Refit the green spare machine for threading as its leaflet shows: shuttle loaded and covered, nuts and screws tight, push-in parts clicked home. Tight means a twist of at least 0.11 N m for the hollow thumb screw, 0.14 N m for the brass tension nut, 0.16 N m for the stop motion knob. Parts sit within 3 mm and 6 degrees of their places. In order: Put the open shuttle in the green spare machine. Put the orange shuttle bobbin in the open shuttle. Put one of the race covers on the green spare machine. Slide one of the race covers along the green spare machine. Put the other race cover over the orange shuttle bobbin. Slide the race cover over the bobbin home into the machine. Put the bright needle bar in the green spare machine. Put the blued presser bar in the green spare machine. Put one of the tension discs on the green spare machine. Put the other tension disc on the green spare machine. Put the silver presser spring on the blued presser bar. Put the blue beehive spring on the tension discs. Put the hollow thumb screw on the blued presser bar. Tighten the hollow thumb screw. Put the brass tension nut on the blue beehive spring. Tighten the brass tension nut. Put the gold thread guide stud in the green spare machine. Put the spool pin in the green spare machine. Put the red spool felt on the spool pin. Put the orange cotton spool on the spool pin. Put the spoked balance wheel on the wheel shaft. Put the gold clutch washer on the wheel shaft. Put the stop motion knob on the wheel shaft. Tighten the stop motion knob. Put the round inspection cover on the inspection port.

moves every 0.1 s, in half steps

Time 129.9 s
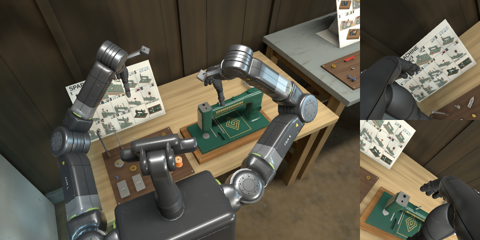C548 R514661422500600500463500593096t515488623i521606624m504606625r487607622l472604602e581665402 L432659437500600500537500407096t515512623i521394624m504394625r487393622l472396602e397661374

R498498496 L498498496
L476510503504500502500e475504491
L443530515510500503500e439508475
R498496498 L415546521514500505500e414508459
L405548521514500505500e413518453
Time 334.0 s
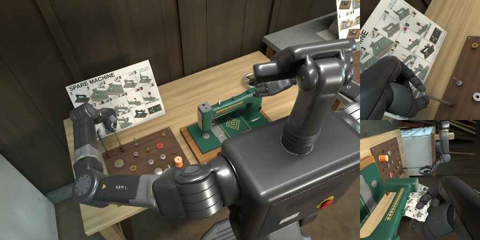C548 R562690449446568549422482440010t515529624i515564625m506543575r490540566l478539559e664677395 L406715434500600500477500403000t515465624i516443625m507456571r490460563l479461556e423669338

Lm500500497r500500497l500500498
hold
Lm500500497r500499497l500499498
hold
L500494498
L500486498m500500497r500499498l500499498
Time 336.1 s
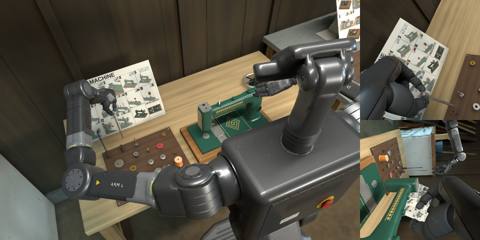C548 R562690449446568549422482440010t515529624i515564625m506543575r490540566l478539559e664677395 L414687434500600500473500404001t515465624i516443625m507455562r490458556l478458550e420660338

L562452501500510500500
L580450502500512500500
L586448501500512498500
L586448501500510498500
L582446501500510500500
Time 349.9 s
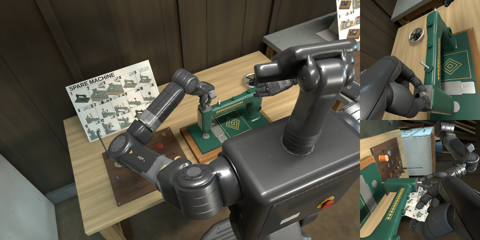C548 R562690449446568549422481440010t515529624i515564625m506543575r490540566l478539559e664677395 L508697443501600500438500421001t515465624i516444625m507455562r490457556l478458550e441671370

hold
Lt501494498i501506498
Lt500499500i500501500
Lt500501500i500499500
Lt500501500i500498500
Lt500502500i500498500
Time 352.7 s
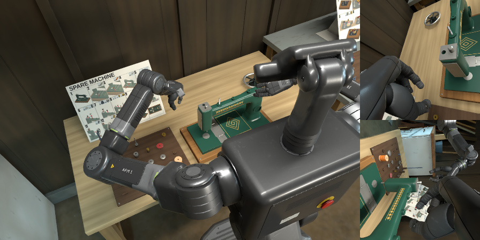C548 R562690449446568549422481440010t515529624i515564625m506543575r490540566l478539559e664677395 L476689438500600500449500414011t515472624i515434625m506456574r490460566l479461560e428666354

L401512483500488500500
L399512484500488500500e473488443
L401514483500490500500
L403512485500490500500
L403512485500488500500
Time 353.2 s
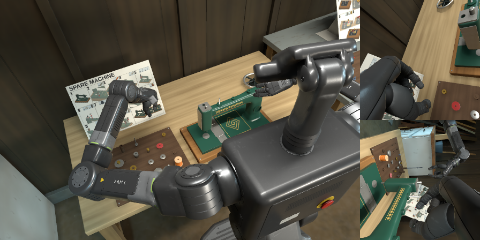C548 R562690449446568549422482440010t515529624i515564625m506543575r490540566l478539559e664677395 L453692435500600500457500410011t515472624i515434625m506456574r490460566l479461560e422664341

L403512487500488500500
L401512487500488500500
L403512487500490502500
L403514485500490502500
L405514485500488500500
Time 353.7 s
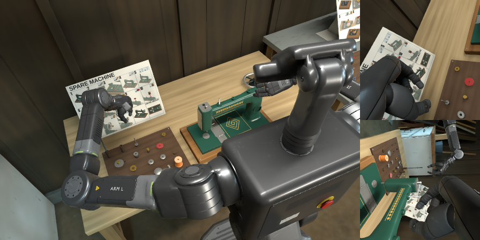C548 R562690449446568549422482440010t515529624i515564625m506543575r490540566l478539559e664677395 L425696431500600500467500405011t515472624i515434625m506456574r490460566l479461560e419662333

L407512483500488500500
L407510483500488502500
L405510485500488502500
L407514487500490500500
L423520492500494500500
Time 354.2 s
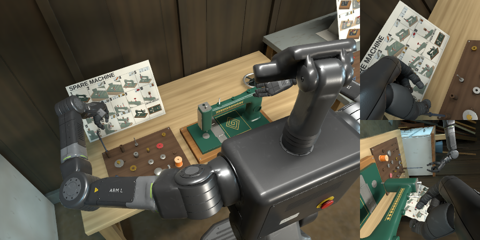C548 R562690449446568550422482440010t515529624i515564625m506543575r490540566l478539559e664677395 L400700427501600500477500403011t515472624i515434625m506456574r490460566l479461560e419662332

L444528499
L456532502
L460530502
L474518501
hold
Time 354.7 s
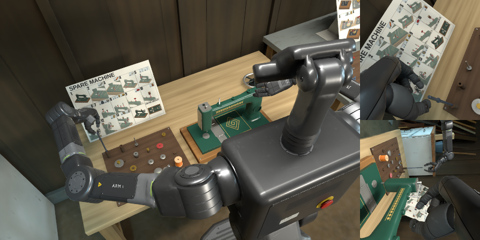C548 R562690449446568549422482440010t515529624i515564625m506543575r490540566l478539559e664677395 L390707428501600500477500403011t515472624i515434625m506456574r490460566l479461560e421663338

hold
hold
hold
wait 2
L502498500
L504498500
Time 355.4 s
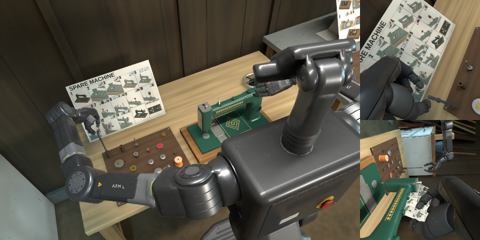C548 R562690449446568549422482440010t515529624i515564625m506543575r490540566l478539559e664677395 L390707428500600500477500403011t515472624i515434625m506456574r490460566l479461560e421663338

hold
hold
hold
L502506496e498496494
L502512492
L502516492
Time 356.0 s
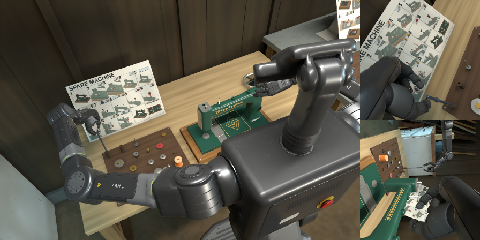C548 R562690449446568549422482440010t515529624i515564625m506543575r490540566l478539559e664677395 L391708427500600500477500403011t515472624i515434625m506456574r490460566l479461560e420663337

L502516496
L502516500
L502514500
L502510500
hold
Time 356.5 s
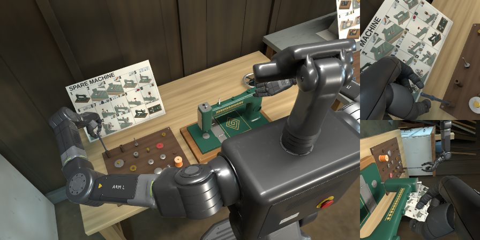C548 R562690449446568549422482440010t515529624i515564625m506543575r490540566l478539559e664677395 L391713427500600500477500403011t515472624i515434625m506456574r490460566l479461560e421665336

hold
hold
Lt500495500i500505500
hold
Lt500495500i500505500
Lt500495500i501506500
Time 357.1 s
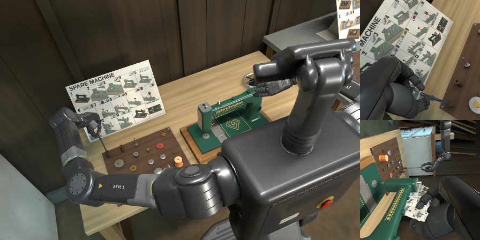C548 R562690449446568549422482440010t515529624i515564625m506543575r490540566l478539559e664677395 L391713427500600500477500403004t515467624i516439626m506456574r490460566l479461560e421665336

Lt500496500
Lt500496500i501506500
Lt500495500i500506500
Li500506500
Lt499495500
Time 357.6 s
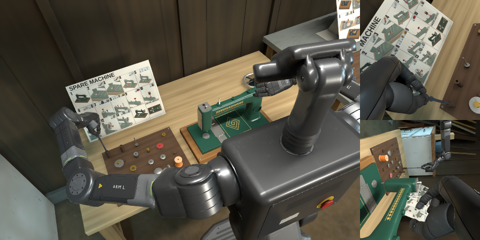C548 R562690449446568549422482440010t515529624i515564625m506543575r490540566l478539559e664677395 L391713427500600500477500403000t515461625i516447626m506456574r490460566l479461560e421665336

Lt500498499i501504499
Lt500494498i501507498m500500498r500500498l500499498
Lt500496498i501506498m500500497r500500497l501500497
Lt500495498i501505498m500500497l501500497
Lt500494498i501505498m500500497r500500497l501500498
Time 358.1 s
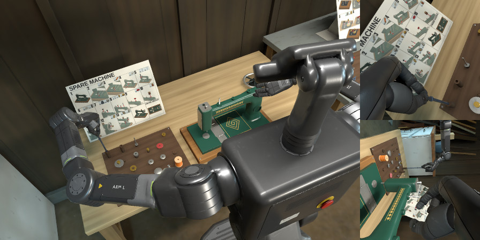C548 R562690449446568549422482440010t515529624i515564625m506543575r490540566l478539559e664677395 L391713427500600500477500403000t515460624i517453624m506456571r490460563l479461557e421665336

Lm500500497l500499498
Lm500500497r500499498
Li500503499r500499498l500499498
hold
Lm500500499
L500494500t500494499i500502499
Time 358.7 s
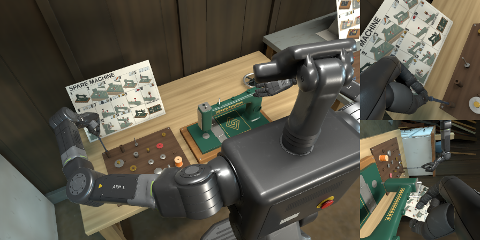C548 R562690449446568549422482440010t515529624i515564625m506543575r490540566l478539559e664677395 L391713427500600500477500403000t515460624i517453624m506456568r490459560l479459554e421665336

L498484498t500500499i499496501m500500503r500500502l500500502
L496476498t500501500i499494501m500500506l500501504
L490468501t500507500i498487502m500500506
L492474502t500512500i498482501m500500504r500500502l500501503
L496484502t500514500i498480500r500500502
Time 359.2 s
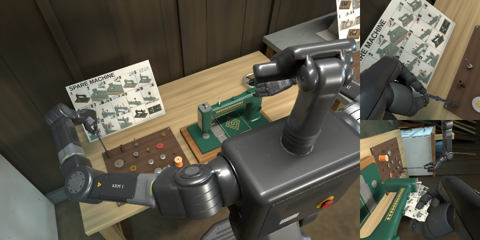C548 R562690449446568549422482440010t515529624i515564625m506543575r490540566l478539559e664677395 L389708427500600500477500403000t515464624i516447626m506456573r490459562l479460558e420663337

Li499486499r500500502
Li500493499r500500502
Li500498500
hold
Lt500504501i500494501m500500504r500500501
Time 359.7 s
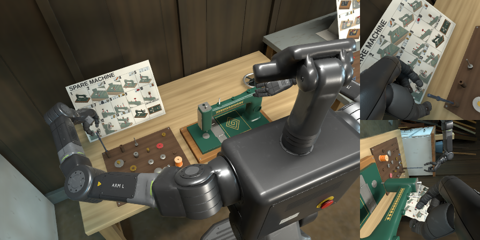C548 R562690449446568549422482440010t515529624i515564625m506543575r490540566l478539559e664677395 L389707427500600500477500403018t515476624i515430626m506456574r490459565l478461559e420662338

Lt500515502i500483502m499496521
Lt500527501i504475501m498475543
Lt500531498i506474498m497452545
Lt500522496i506482497m501448528
Li505489497m502464510
